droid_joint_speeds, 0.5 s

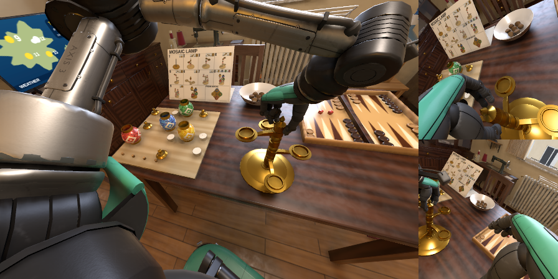R joints 82 64 -39 96 112 -80 -3, 512 -229 346, -10 37 -92, 73 66 19, 96, tips 15 -12 123, 21 106 124, 4 106 125, -13 107 122, -28 104 102. L joints 133 25 -110 111 88 -99 130, 477 82 218, 0 -1 -100, -63 -78 1, 36, tips 15 -21 124, 24 -72 125, 6 -72 126, -10 -40 66, -21 -39 60. Torso joints 189. Base. Head 35 37. Camera 154 50 475, 52 46 -72, 57 -81 -11

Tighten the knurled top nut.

[-0.01, 0.00, 0.00, 0.00, 0.00, 0.01, -0.01, 0.00, 0.000, 0.000, 0.000, 0.000, 0.000, 0.000, 0.000, 0.000, 0.000, 0.000, 0.000, 0.000, 0.000, 0.000, 0.000, 0.13, -0.32, -0.26, -0.38, 0.54, -0.08, 0.57, 0.63, 0.000, 0.000, 0.000, 0.000, 0.000, 0.000, 0.000, 0.000, 0.000, 0.000, 0.000, 0.000, 0.000, 0.000, 0.000, 0.002, 0.000, 0.000, 0.000, 0.00, 0.00]
